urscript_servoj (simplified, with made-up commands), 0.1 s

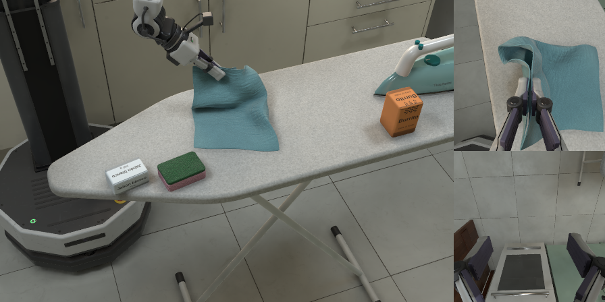R joints 121 0 68 0 -53 0, 679 -248 1124, 0 0 -100, 0 100 0, 96. L joints 111 7 120 -122 -52 13, 466 426 977, 23 67 -70, 96 -28 5, 3. Torso joints 828. Camera 1566 68 1917, -65 22 -73, 33 94 0
right: servoj([2.1180, 0.0001, 1.1933, 0.0008, -0.9229, -0.0004])
right: rq_move(0)
left: servoj([1.9405, 0.1296, 2.1025, -2.1341, -0.9133, 0.2339])
left: rq_move(248)
set_torso([0.828])

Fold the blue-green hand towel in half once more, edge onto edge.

right: servoj([2.1182, 0.0002, 1.1941, 0.0002, -0.9217, -0.0002])
left: servoj([1.8919, 0.1805, 2.1701, -2.3090, -1.0130, 0.4334])
left: rq_move(254)
